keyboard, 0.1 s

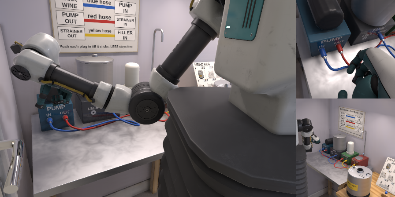R -320 279 592, -30 94 -14, 27 22 94, 20, tips 17 22 107, 17 71 108, 6 43 74, -10 40 66, -22 40 59. Base. Camera 433, 2 35 93, 100 -6 0

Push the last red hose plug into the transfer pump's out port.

esc
